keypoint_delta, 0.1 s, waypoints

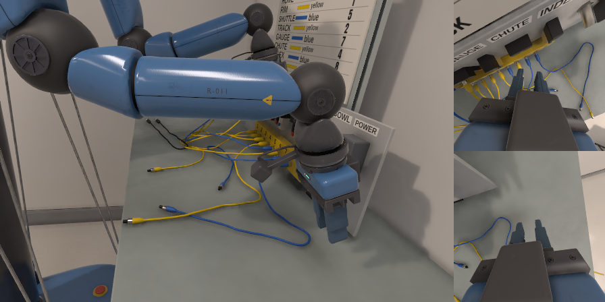R 198 259 361, 37 92 6, 17 0 -99, 25. L 151 161 723, 37 93 -9, -36 5 -93, 26. Base. Camera 362, 4 38 92, 99 -12 0

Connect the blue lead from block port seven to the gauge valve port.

R501500500 L498507495481502488495504482 B500500500
